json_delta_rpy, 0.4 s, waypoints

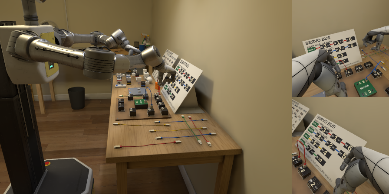R 747 -74 950, 4 26 -97, 93 34 13, 13, tips 16 30 122, 18 72 124, 7 47 80, -11 43 71. L 596 152 1011, 0 -42 -91, -100 0 0, 16, tips 16 -28 122, 18 -74 123, 7 -47 80, -11 -43 71. Base. Camera 494 -1168 1285, 12 93 -35, 99 -12 1

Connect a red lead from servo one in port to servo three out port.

{"right": {"position": {"x": 1.9, "y": -86.1, "z": 5.8}, "rotation": {"roll": -10.5, "pitch": -6.8, "yaw": 23.6}, "thumb": {"thumb_x": 0.4, "thumb_y": -0.1, "thumb_z": 0.1}, "index": {"index_x": 0.1, "index_y": 0.2, "index_z": -0.5}, "middle": {"middle_x": 0.0, "middle_y": 0.5, "middle_z": -0.5}, "ring": {"ring_x": -0.2, "ring_y": 0.3, "ring_z": -0.1}}, "left": {"position": {"x": 0.0, "y": -0.2, "z": 0.0}, "thumb": {"thumb_x": 0.2, "thumb_y": -0.3, "thumb_z": 0.0}, "index": {"index_x": 0.0, "index_y": -0.1, "index_z": 0.0}, "middle": {"middle_x": -0.8, "middle_y": -0.1, "middle_z": -0.2}, "ring": {"ring_x": 0.0, "ring_y": 0.0, "ring_z": 0.1}}, "base": {"forward": -0.1, "left": 0.0, "turn_left": 0.0}}
